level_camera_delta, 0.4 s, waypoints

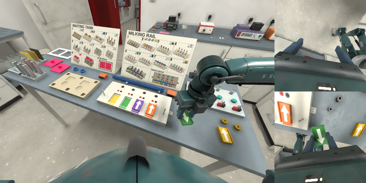R 190 365 230, 0 100 0, 100 0 10, 39. L -472 268 106, 0 100 0, 98 0 -19, 110. Base. Head 0 45. Camera 474, 0 71 70, 100 0 0

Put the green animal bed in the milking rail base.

R449498526500435501490 L500500501500501500500 B500500500
